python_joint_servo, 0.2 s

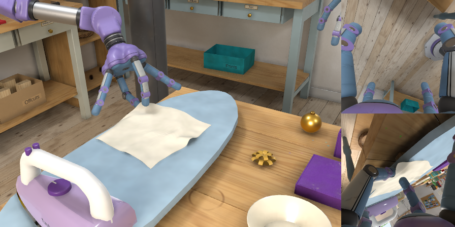R joints -36 60 134 28 -63 68, 460 -377 73, 67 -6 -74, 74 3 67, 17, tips 0 -20 179, 143 0 161, 0 17 180, -143 0 161. L joints 54 0 61 116 153 -154, 736 258 193, 0 0 -100, 0 -100 0, 195, tips 0 110 179, 110 0 179, 0 -110 179, -110 0 179. Camera 1244 -911 551, -68 55 -48, 65 76 -4
right.servo_j([-0.623, 1.053, 2.345, 0.494, -1.104, 1.183])
right.gripper.move(0.017)
right.move_thumb(0.000, -0.020, 0.179)
right.move_index(0.143, 0.000, 0.161)
right.move_middle(0.000, 0.017, 0.180)
right.move_ring(-0.143, 0.000, 0.161)
left.servo_j([0.943, 0.000, 1.060, 2.019, 2.670, -2.693])
left.gripper.move(0.195)
left.move_thumb(0.000, 0.110, 0.179)
left.move_index(0.110, 0.000, 0.179)
left.move_middle(0.000, -0.110, 0.179)
left.move_ring(-0.110, 0.000, 0.179)

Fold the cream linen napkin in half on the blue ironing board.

right.servo_j([-0.627, 1.040, 2.343, 0.487, -1.101, 1.173])
right.gripper.move(0.007)
right.move_thumb(0.000, -0.014, 0.179)
right.move_index(0.146, 0.000, 0.158)
right.move_middle(0.000, 0.011, 0.179)
right.move_ring(-0.146, 0.000, 0.158)
left.servo_j([0.943, 0.000, 1.059, 2.019, 2.669, -2.693])
